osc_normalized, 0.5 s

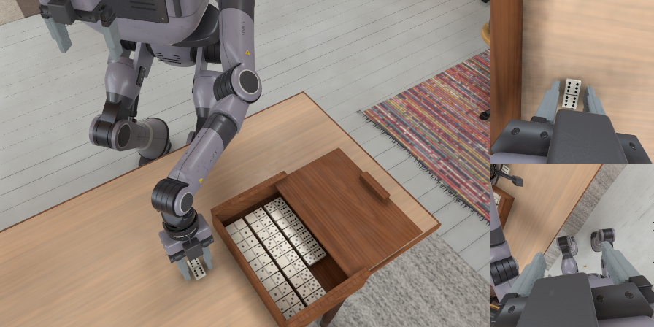R 398 62 934, 0 0 -100, 0 -100 0, 94. L 632 304 573, 21 18 -96, 67 -75 0, 42. Camera 948 487 1407, -59 -14 -80, -22 97 0

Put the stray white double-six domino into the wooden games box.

[0.000, 0.000, 0.000, 0.000, 0.000, 0.000, -1.00, 0.001, -0.002, 0.000, 0.000, 0.000, 0.000, 0.99]
